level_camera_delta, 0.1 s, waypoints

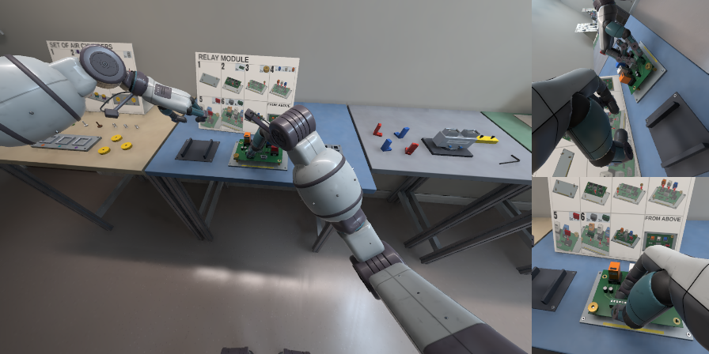R -51 429 481, -54 84 5, 21 7 98, 1, tips 21 41 153, 24 70 155, 9 55 78. L -262 359 562, 8 87 49, -100 6 5, 17, tips 25 -32 133, 25 -85 135, 9 -54 92. Base. Camera 493, 0 77 64, 100 0 0

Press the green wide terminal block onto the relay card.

R500501501500500500499t501510497i501488496m500500500 L500500500500499500501t500500500i500500500m500500500 B500500500
